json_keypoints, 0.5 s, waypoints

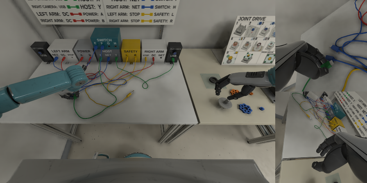R 370 -359 173, 0 0 -100, 64 77 0, 28, tips 16 25 124, 24 68 125, 7 69 125. L 451 355 32, 14 2 -99, 15 -99 0, 11, tips 15 -34 124, 24 -60 125, 6 -61 124. Base. Head 0 55. Camera 125 0 547, 57 0 -82, 0 -100 0
{"right": {"points": [369.9, -359.0, 293.4, 354.8, -377.0, 173.3, 385.3, -340.2, 173.4], "thumb": [15.6, 25.5, 124.5], "index": [24.2, 68.0, 125.3], "middle": [6.6, 68.6, 125.4]}, "left": {"points": [434.3, 352.4, 150.6, 452.9, 339.2, 31.7, 448.2, 370.2, 31.7], "thumb": [14.9, -33.9, 124.1], "index": [24.2, -59.7, 125.4], "middle": [5.9, -60.8, 124.3]}, "base": [0.0, 0.0, 0.000], "head": [0.001, 0.965]}

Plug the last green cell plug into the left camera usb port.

{"right": {"points": [369.8, -359.1, 293.7, 354.8, -376.9, 173.6, 385.1, -340.4, 173.7], "thumb": [15.7, 26.0, 124.1], "index": [24.2, 68.1, 125.3], "middle": [6.6, 68.6, 125.3]}, "left": {"points": [435.9, 388.3, 254.5, 453.4, 379.3, 135.7, 452.2, 399.2, 135.7], "thumb": [18.0, -58.4, 114.4], "index": [21.7, -46.8, 120.6], "middle": [5.4, -50.8, 119.8]}}
